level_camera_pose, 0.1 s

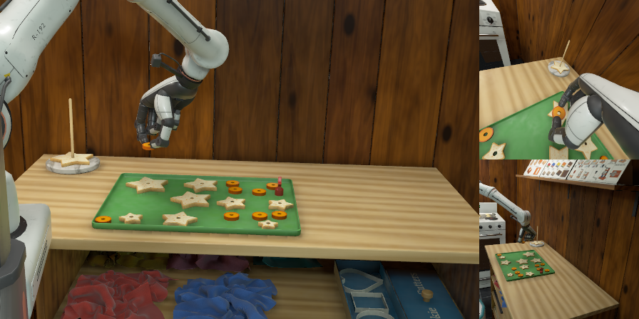R -207 444 1513, -17 96 -22, -57 9 82, 15, tips 25 40 155, 25 90 156, 9 64 89, -14 61 80, -32 59 73. Base. Camera 573, 1 29 96, 100 -3 0
R448611628483596478443509582015t500500500i500500500m500500500r500500500l500500500 B500500500

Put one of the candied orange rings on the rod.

R438607638480596480451508587000t501508497i501494498r499500500l501500501
